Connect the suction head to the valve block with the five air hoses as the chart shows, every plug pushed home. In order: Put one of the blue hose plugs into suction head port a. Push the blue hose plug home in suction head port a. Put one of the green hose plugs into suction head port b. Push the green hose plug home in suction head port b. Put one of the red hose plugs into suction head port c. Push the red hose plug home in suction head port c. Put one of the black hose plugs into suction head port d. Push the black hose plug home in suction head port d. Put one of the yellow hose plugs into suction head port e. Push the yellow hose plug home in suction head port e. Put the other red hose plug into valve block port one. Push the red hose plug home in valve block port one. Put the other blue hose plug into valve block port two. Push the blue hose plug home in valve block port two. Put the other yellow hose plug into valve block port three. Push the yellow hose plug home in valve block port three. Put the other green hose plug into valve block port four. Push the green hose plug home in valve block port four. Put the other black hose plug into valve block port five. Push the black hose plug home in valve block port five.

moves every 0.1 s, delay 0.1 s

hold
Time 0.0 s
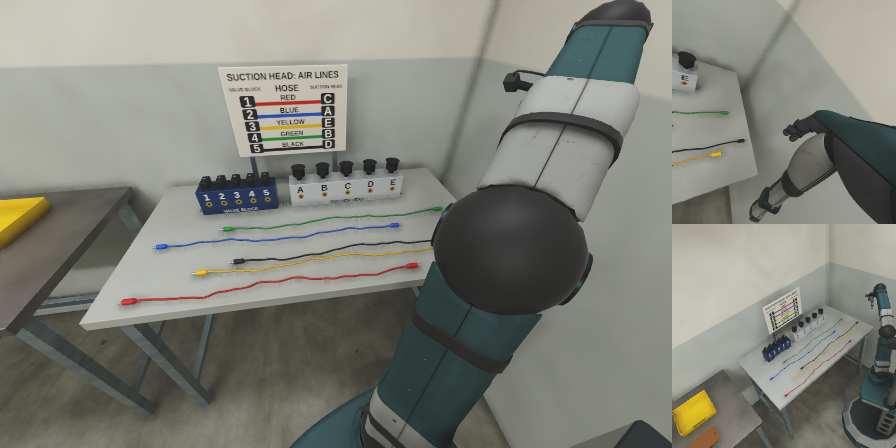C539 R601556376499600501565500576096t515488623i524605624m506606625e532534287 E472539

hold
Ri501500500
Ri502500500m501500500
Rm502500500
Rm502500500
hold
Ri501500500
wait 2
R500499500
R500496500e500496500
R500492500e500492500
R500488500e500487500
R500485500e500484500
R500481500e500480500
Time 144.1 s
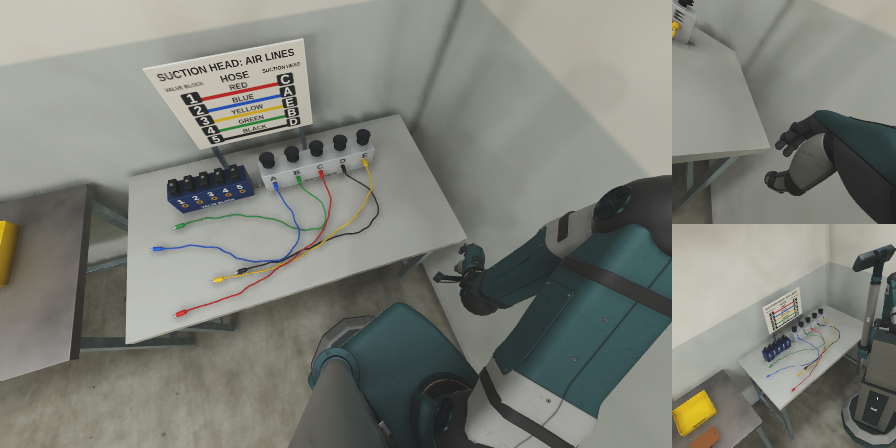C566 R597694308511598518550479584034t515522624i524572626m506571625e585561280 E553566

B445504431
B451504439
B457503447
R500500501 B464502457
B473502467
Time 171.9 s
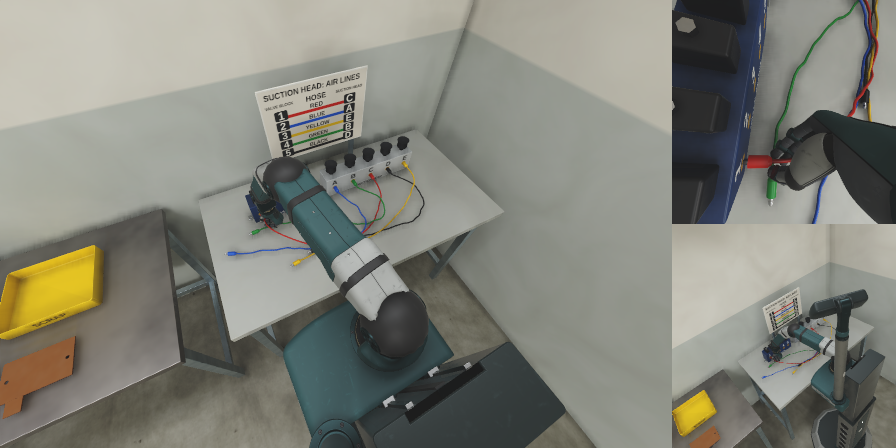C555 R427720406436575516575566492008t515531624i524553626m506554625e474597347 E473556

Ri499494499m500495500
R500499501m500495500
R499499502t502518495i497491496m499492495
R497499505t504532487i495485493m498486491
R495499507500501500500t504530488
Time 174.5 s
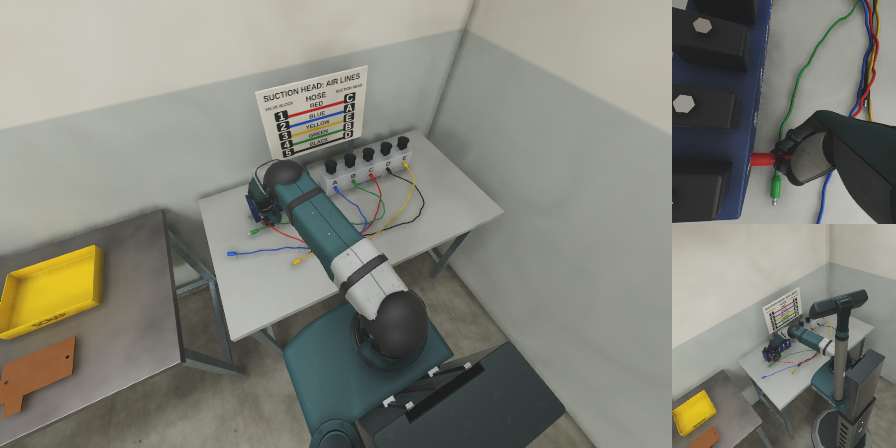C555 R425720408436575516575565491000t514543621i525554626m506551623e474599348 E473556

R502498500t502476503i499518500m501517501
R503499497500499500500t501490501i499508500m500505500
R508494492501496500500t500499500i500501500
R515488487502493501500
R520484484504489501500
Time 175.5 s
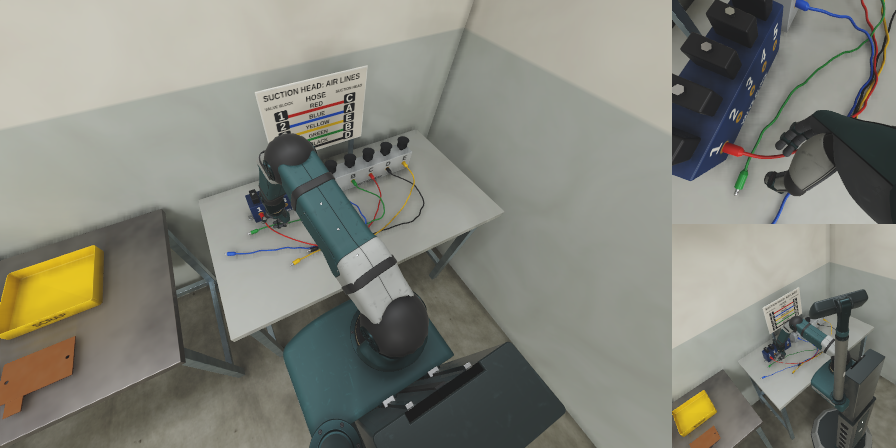C555 R434710398432574503572566521035t515522624i524571625m506572626e479582345 E473556

R508491489506482499500
R509491490506482499500
R511491492507483499500
R512493494508483499500
R514494497509483499500
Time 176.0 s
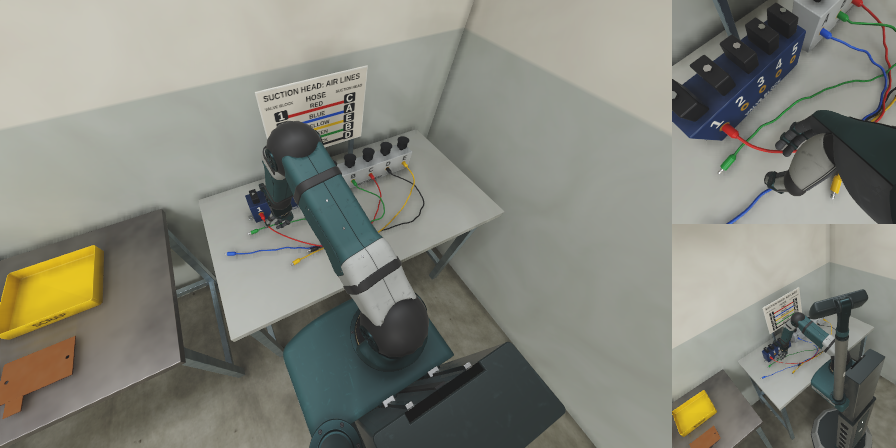C555 R439706393435575490562560550035t515522624i524571625m506572626e482574343 E473556

R515494500510484499500
R517495503511485499500
R518496505511485498500
R519496505511486497500
R519496505512486497500
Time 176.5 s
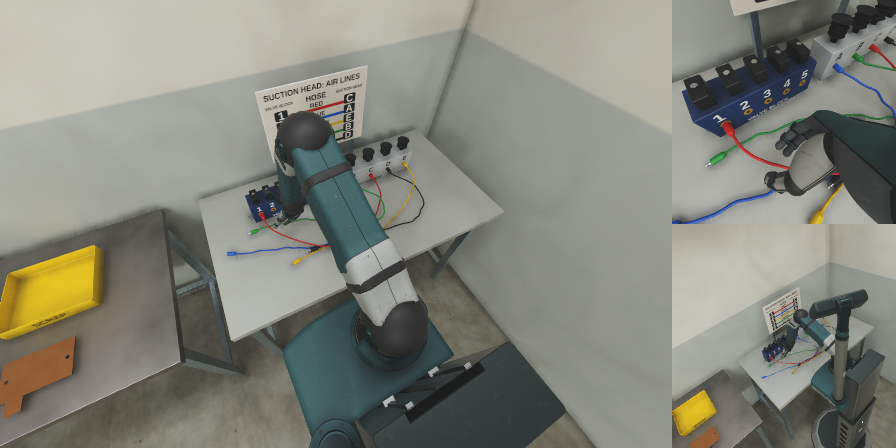C555 R448703393440579487546547576035t515522624i524571625m506572626e487570344 E473556

R519496505512486497500
R519496506513487496500
R519496506513487495500
R519497505512487494500
R518496505512488494500
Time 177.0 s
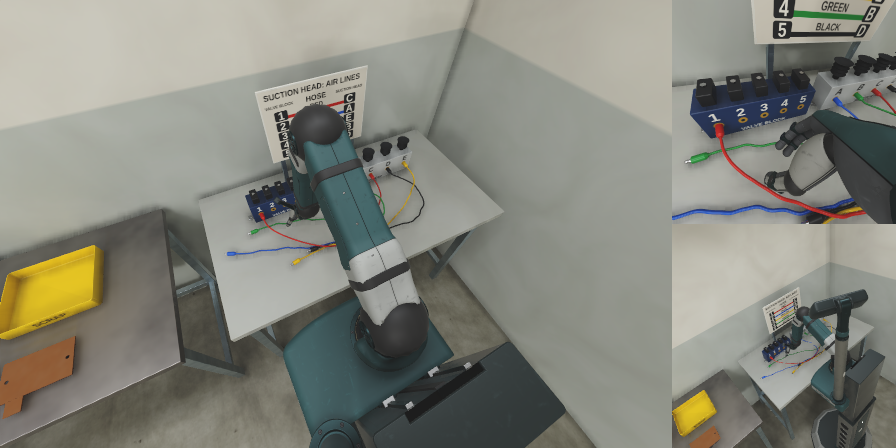C555 R458701396450586492527525593035t515522624i524571625m506572626e492568345 E473556

R518496505513488494500
R518497504513488493500
R518497505513489492500
R517496505512489492500
R517497504512489491500
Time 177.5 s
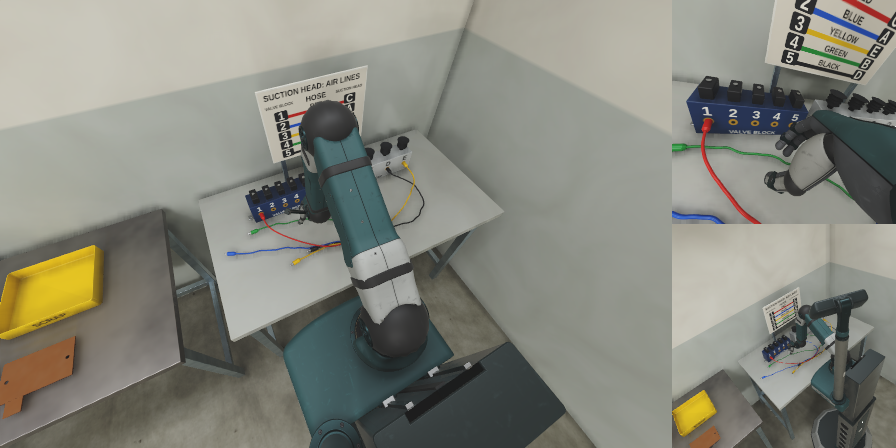C555 R468700399462592502509501600035t515522624i524571625m506572626e497567347 E473556

R517497504513490490500
R517497504513490490500
R517497504512491490500
R517497504512491489500
R517497503512492489500
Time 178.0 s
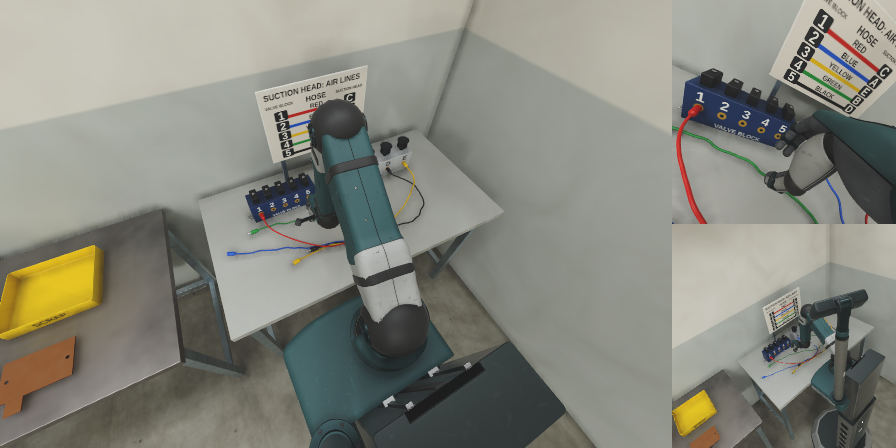C555 R477698402477596518489479597035t515522624i524571625m506572626e501568348 E473556

R516497503512492489500
R513498503510494491500
R510499503507496493500
R506500502504498496500
hold
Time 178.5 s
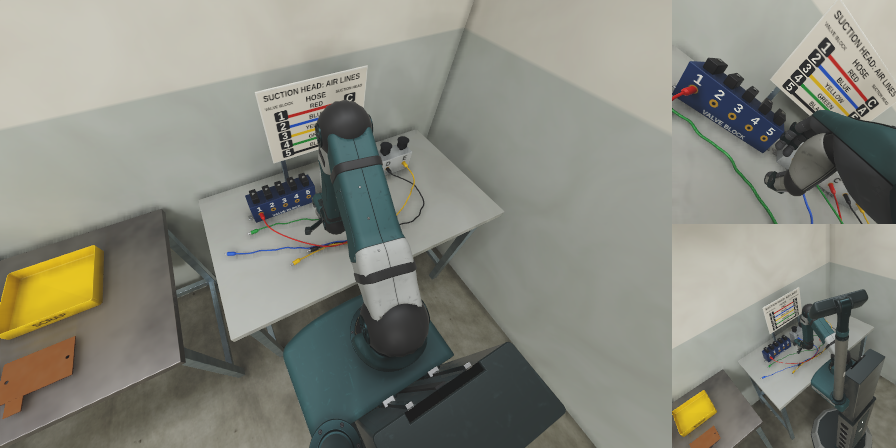C555 R484697404490594532474466591035t515522624i524571625m506572626e503569350 E473556

hold
hold
B497500503
B490500513
R500499499 B479499528
B467499543
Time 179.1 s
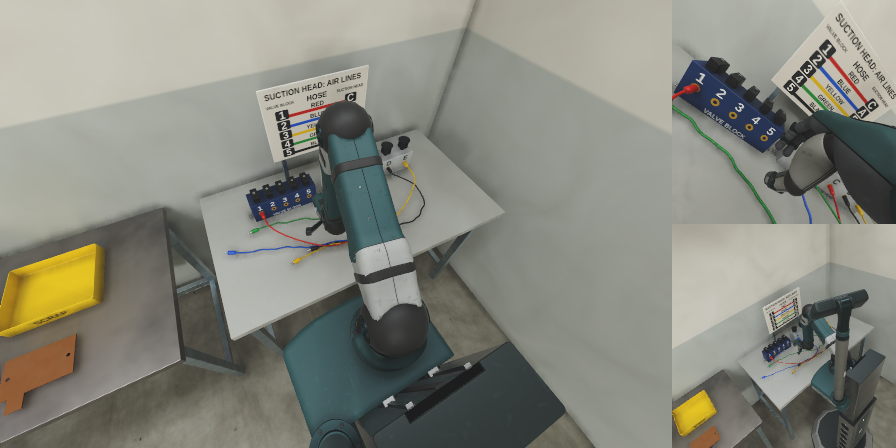C555 R484697403490594532474466590035t515522624i524571625m506572626e504570350 E473556

R500498497 B457498555
R500499498 B449497565
B444496574
B440496577
R500499499 B440496577
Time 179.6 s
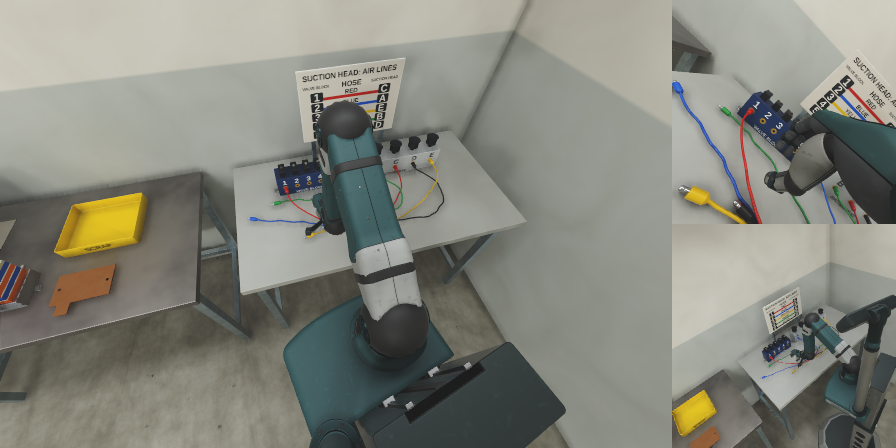C555 R484697403490594532474466590035t515522624i524571625m506572626e504570350 E473556

B441496575
R500500501500500500500 B445496570
B451497562
B460498550
B471499537
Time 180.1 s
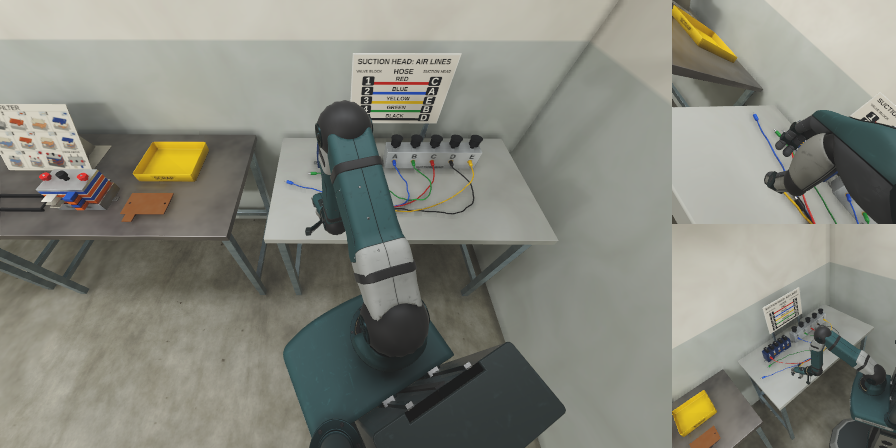C555 R484696404490594533474466590035t515522624i524571625m506572626e503569351 E473556

R500501502 B482499523
B494499511
R500501502 B507500512
R500501501 B521500525
B533501544
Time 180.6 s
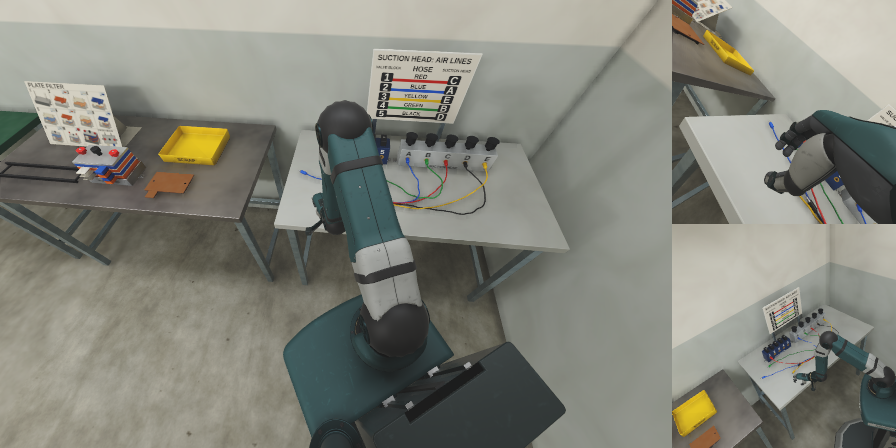C555 R484696404490594533474466590035t515522624i524571625m506572626e503570351 E473556

R498501501 B543502559
B550503569
R499500500 B554503574
B555503574
B553503572
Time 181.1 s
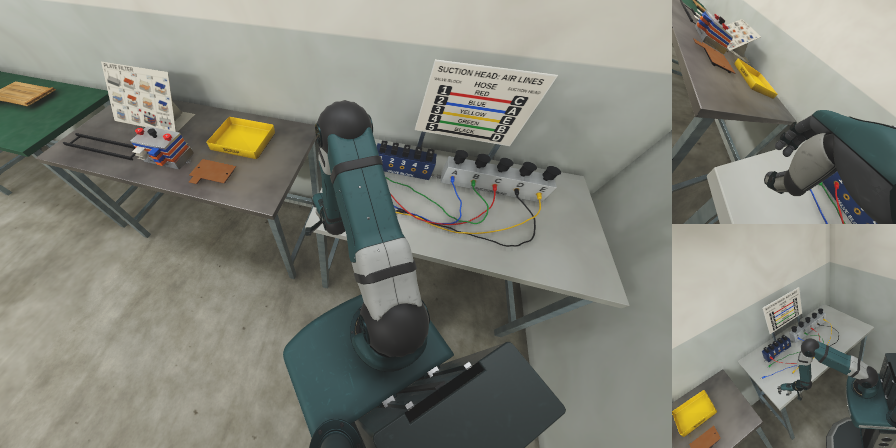C555 R484697403490594533474466590035t515522624i524571625m506572626e503570351 E473556

B547503565
B539502553
B528501537
R501499499 B515501520
B506500503
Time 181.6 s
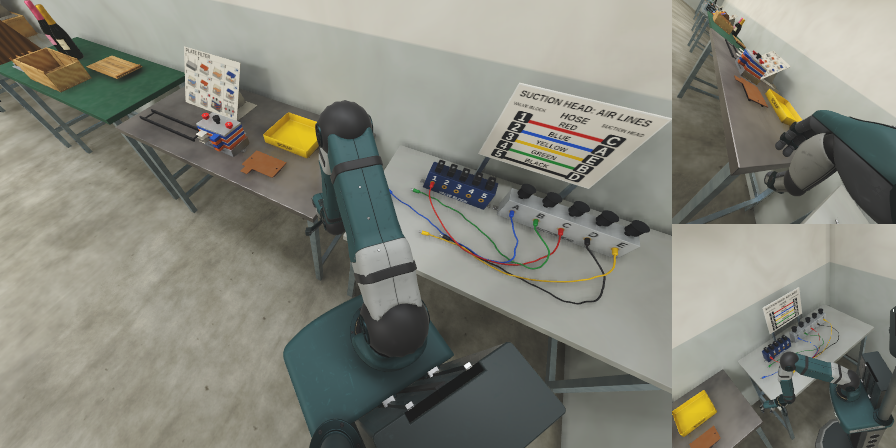C555 R484697403490594532474466590035t515522624i524571625m506572626e504569350 E473556

R502499499 B506500485
B511500470
R500501502500500500500 B518500458
R500501502 B524499446
B529499436
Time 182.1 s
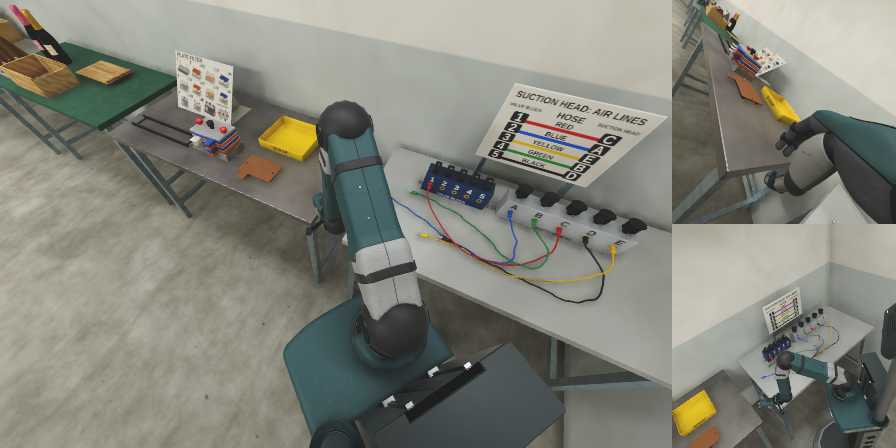C555 R484697404490594533474466590035t515522624i524571625m506572626e504570351 E473556

B532498429
B534498424
R501500500 B535498420
B535498421
B534498423
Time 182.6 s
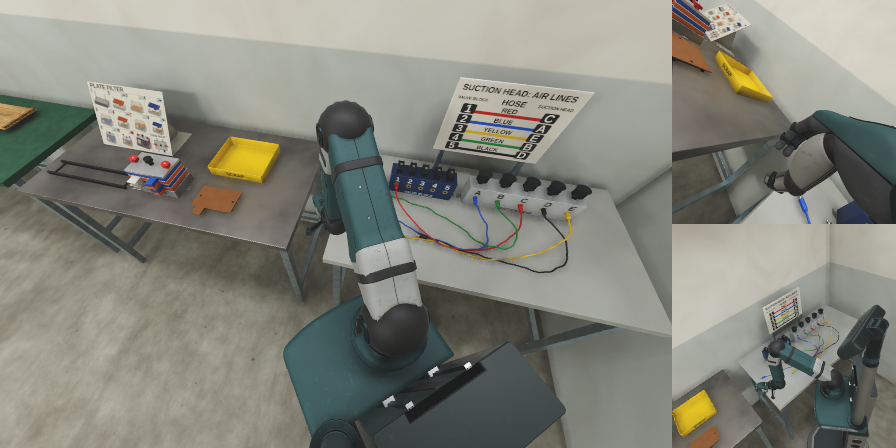C555 R485697404491594533474466590035t515522624i524571625m506572626e504570351 E473556

R500500501500500500500 B532498429
R500500500 B529498436
B524499447
B518499460
R500499499 B512500474
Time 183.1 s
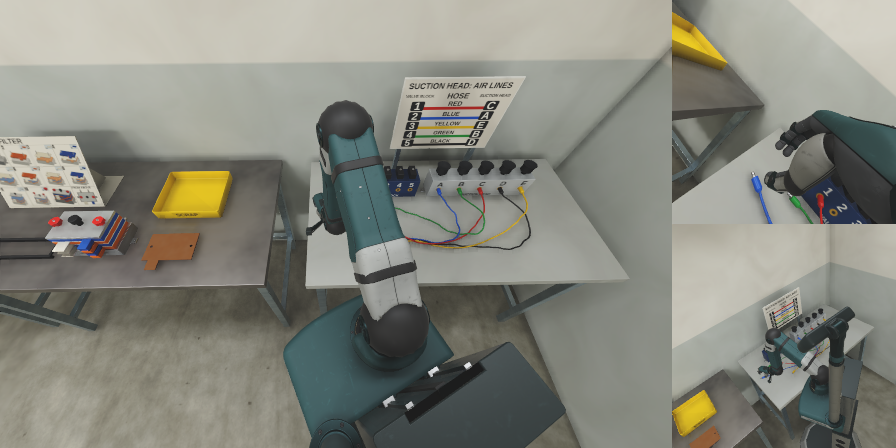C555 R485697403491594533474466590035t515522624i524571625m506572626e504570350 E473556

B506500487
R499499499
hold
hold
R500501500500500500500
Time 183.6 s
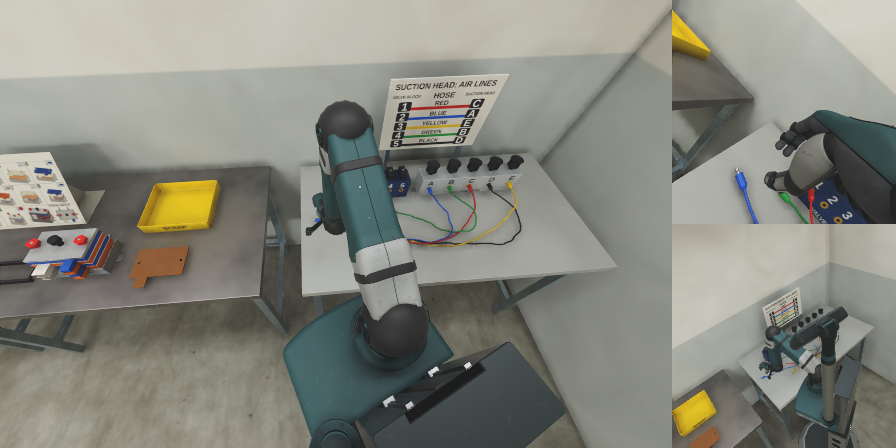C555 R484697404490594533474466590035t515522624i524571625m506572626e504569351 E473556

hold
R500500500
hold
hold
hold
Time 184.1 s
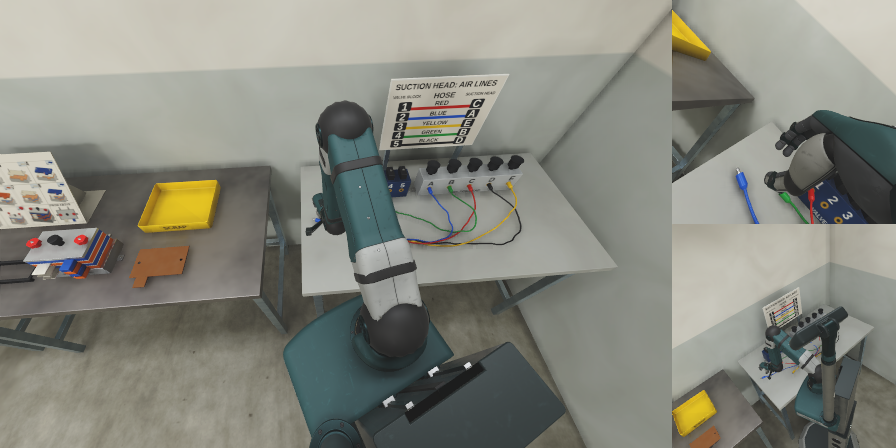C555 R484697404490594533474466590035t515522624i524571625m506572626e504570351 E473556

R501506502499503503500
R503514505497506507500
R505521508496510511500
R506524509495511513500
R506526509495512513500
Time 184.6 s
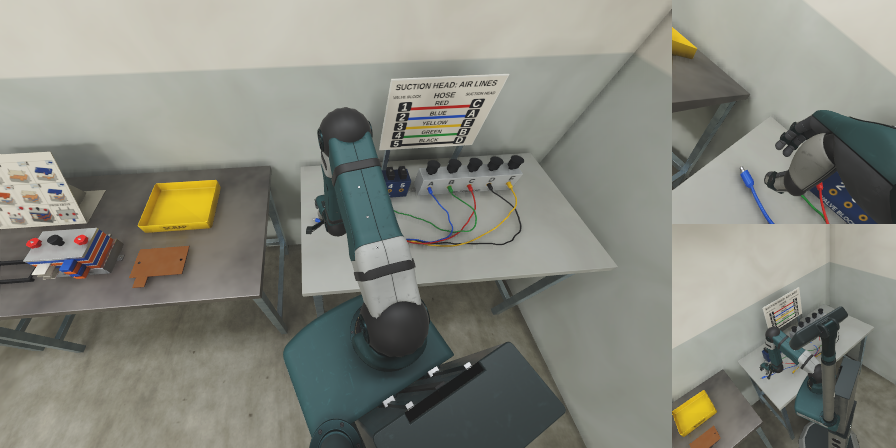C555 R485703406483594530487467594035t515522624i524571625m506572626e504574353 E473556

R506526509495512513500
R506522508496510511500
R504516506497507508500
R503508503499504504500
hold
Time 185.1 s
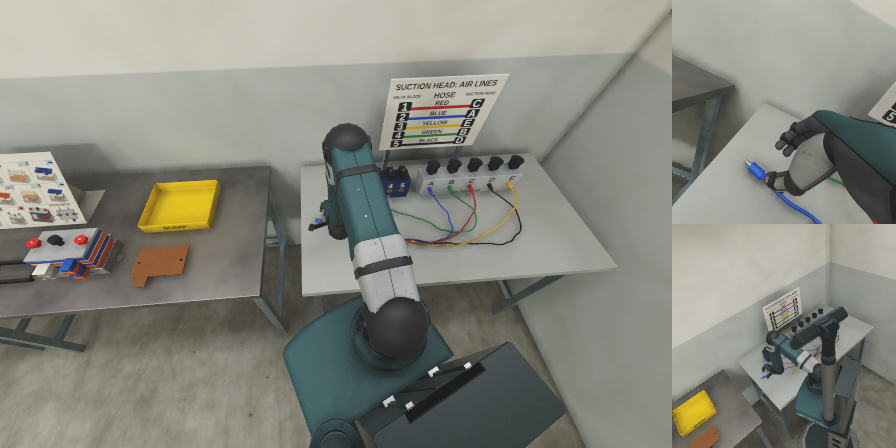C555 R487714409470591527508474596035t515522624i524571625m506572626e505586359 E473556

R501500500
R500500500500500500500
Rm500499499
R498503503496500499500t500505500i500498500m500497499
R495507507492499498500t500500501i500499500m500499500
R491510511488499497500t500506499i500497499m500497499
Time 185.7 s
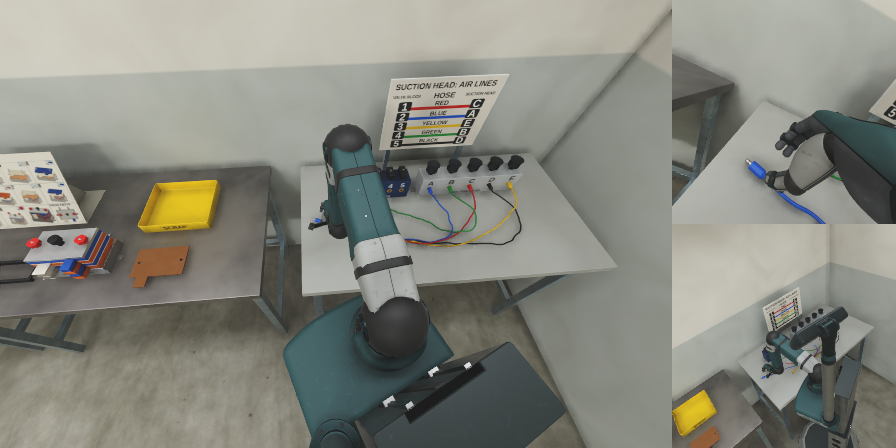C555 R486715410470592524509477597031t515524624i524570625m506570625e506587359 E473556

R489512512486498496500t500499500i500501500m500501500
R490516512486498496500i500501500
R492520510487499497500
R495520506492500498500
R498518502
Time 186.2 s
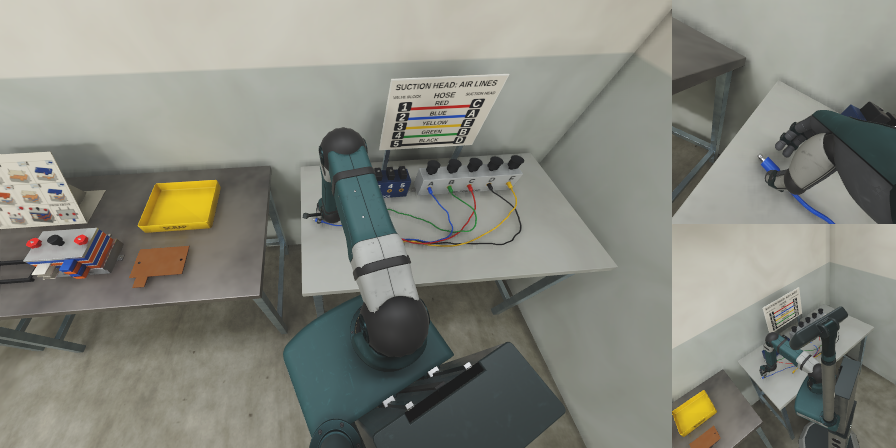C555 R482723415475597502506499600032t515524624i524570625m506570625e504589359 E473556

R500515500
R501513500
R501507501
R501505499m500502502
hold
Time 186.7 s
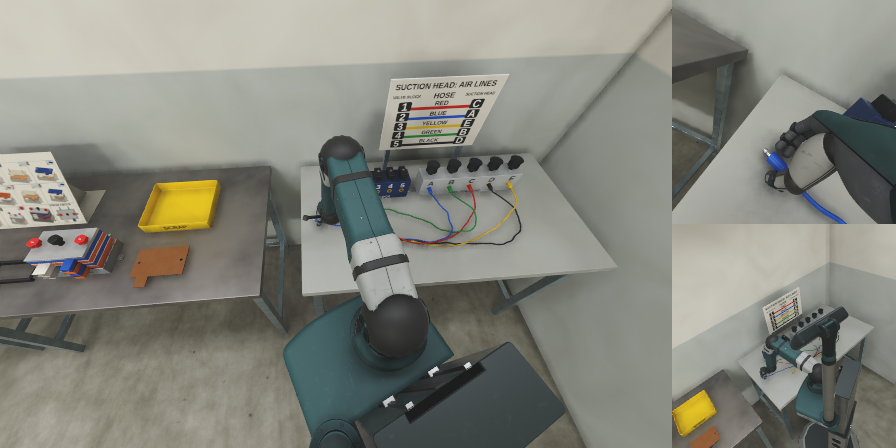C555 R482729416476597502505499600031t515523624i524570625m507568624e503594361 E473556

hold
R500503498499495496500t500505500i500496500m500498502
R500501498499490492500
R500503499500488490500i500496500m500497501
R499506498500488491500t499500500i500501500m499500500
R499506498500492494500t501517495i499492498m499493498
